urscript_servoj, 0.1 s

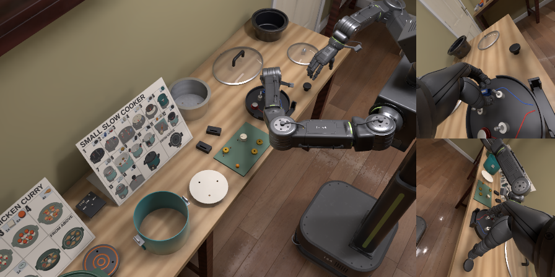R joints 90 52 -78 131 91 -63 11, 384 -61 201, 0 0 -100, 34 94 0, 81, tips 13 -10 103, 18 89 104, 3 90 105, -11 90 102, -24 88 86. L joints 80 35 -87 93 94 -51 -12, 530 30 86, -6 -4 -100, -39 92 -1, 26, tips 12 -21 104, 20 -59 106, 5 -59 105, -9 -34 56, -18 -33 50. Torso joints 730. Base. Camera 28 1213 1399, 36 -48 -80, -81 -59 0
servoj([1.5785, 0.9036, -1.3581, 2.2932, 1.5957, -1.0966, 0.1978]) # right
rq_move(0) # right
set_thumb([0.013, -0.010, 0.103]) # right
set_index([0.018, 0.089, 0.104]) # right
set_middle([0.003, 0.090, 0.105]) # right
set_ring([-0.011, 0.090, 0.102]) # right
set_little([-0.024, 0.088, 0.086]) # right
servoj([1.4047, 0.6154, -1.5224, 1.6296, 1.6321, -0.8929, -0.2079]) # left
rq_move(174) # left
set_thumb([0.012, -0.021, 0.104]) # left
set_index([0.020, -0.059, 0.106]) # left
set_middle([0.005, -0.059, 0.105]) # left
set_ring([-0.009, -0.034, 0.056]) # left
set_little([-0.018, -0.033, 0.050]) # left
set_torso([0.730])
set_base([0.000, 0.000, 0.0000])

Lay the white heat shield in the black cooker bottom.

servoj([1.5774, 0.9043, -1.3584, 2.2934, 1.5948, -1.0954, 0.1975]) # right
set_middle([0.003, 0.089, 0.105]) # right
servoj([1.4470, 0.6408, -1.5400, 1.6529, 1.5837, -0.8957, 0.0549]) # left
